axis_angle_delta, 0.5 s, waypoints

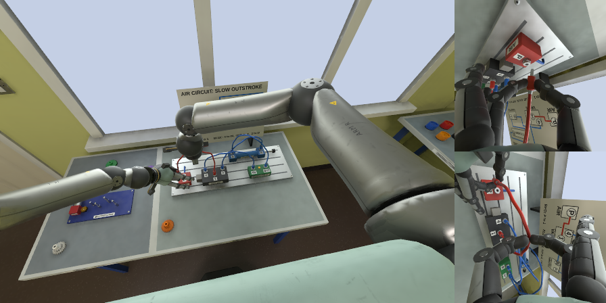R 615 41 257, 57 4 -82, 82 6 57, 0, tips 0 -11 130, 23 87 141, 0 7 132, -23 82 143. L 608 135 118, 49 -42 -76, 75 64 14, 7, tips 0 14 144, 23 -81 144, 0 -10 146, -23 -79 145. Base. Camera 131 -11 839, 61 -11 -79, -18 -98 0

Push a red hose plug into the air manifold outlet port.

right position: 0.2 0.6 -0.5; rotation: 0.63 -0.10 0.77 0.1; gripper: 0.0; thumb: 0.0 0.4 -0.3; index: 0.0 0.4 -0.3; middle: 0.0 -0.7 -0.5; ring: 0.0 0.0 0.0
left position: 0.7 -0.9 -0.8; rotation: -0.99 -0.07 -0.07 8.4; gripper: 0.0; thumb: 0.0 -2.6 -1.4; index: 0.0 0.0 0.0; middle: 0.0 4.0 -2.8
base: 0.0 0.0 0.0
